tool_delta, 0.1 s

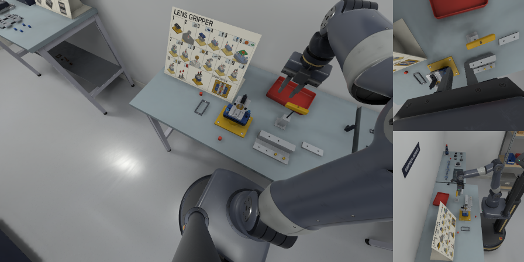R 321 403 352, -1 100 0, 83 1 -56, 30. Base. Head 30 64. Camera 611, 0 90 44, 100 0 0

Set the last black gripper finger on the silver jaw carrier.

R525547513499500503500 B500500500 E499500
